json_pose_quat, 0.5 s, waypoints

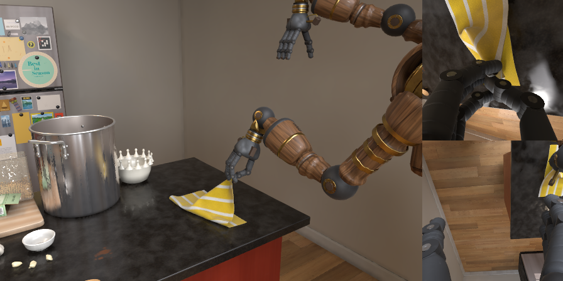R 665 14 1461, 0 0 -100, 0 100 0, 126, tips 0 -75 145, 23 74 147, 0 74 147, -23 74 147. L 635 332 1049, 15 42 -90, -36 -82 -44, 0, tips 0 -2 141, 23 2 142, 0 -16 149, -23 0 142. Camera -248 1030 1514, 79 -54 -28, -56 -83 0
{"right": {"position": [0.665, 0.014, 1.461], "rotation": [0.000, 0.000, -1.000, 0.000], "gripper": 0.126, "thumb": [0.000, -0.075, 0.145], "index": [0.023, 0.074, 0.147], "middle": [0.000, 0.074, 0.147], "ring": [-0.023, 0.074, 0.147]}, "left": {"position": [0.635, 0.332, 1.049], "rotation": [0.224, -0.954, 0.197, -0.032], "gripper": 0.000, "thumb": [0.000, -0.002, 0.141], "index": [0.023, 0.002, 0.142], "middle": [0.000, -0.016, 0.149], "ring": [-0.023, 0.000, 0.142]}}

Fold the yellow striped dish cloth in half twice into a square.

{"right": {"position": [0.666, 0.015, 1.461]}, "left": {"position": [0.626, 0.398, 1.047], "rotation": [0.178, -0.941, 0.287, -0.027], "thumb": [0.000, -0.013, 0.134], "index": [0.023, 0.002, 0.143], "middle": [0.000, 0.003, 0.141]}}
